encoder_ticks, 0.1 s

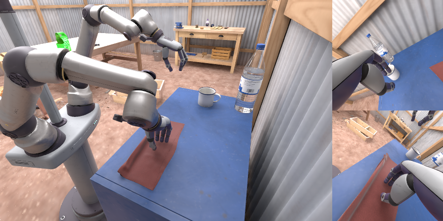R joints -1 38 71 17 63 -83, 562 -207 26, 0 -1 -100, 24 97 -1, 30, tips 16 28 136, 25 74 138, 6 75 137, -14 75 134. L joints -25 23 95 -55 34 49, 608 115 204, 17 -2 -98, -98 11 -17, 31, tips 17 -28 137, 25 -75 138, 5 -75 138, -14 -75 134. Camera 658 -655 463, -11 83 -54, 99 12 -2
2035,2482,2859,2245,2762,1102,30,16,28,136,25,74,138,6,75,137,-14,75,134,1758,2305,3128,1427,2432,2610,31,17,-28,137,25,-75,138,5,-75,138,-14,-75,134

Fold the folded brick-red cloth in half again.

2031,2488,2872,2249,2741,1098,30,16,28,136,25,74,138,5,75,137,-14,76,134,1758,2305,3128,1427,2431,2610,30,17,-28,136,25,-76,138,5,-75,137,-14,-75,134
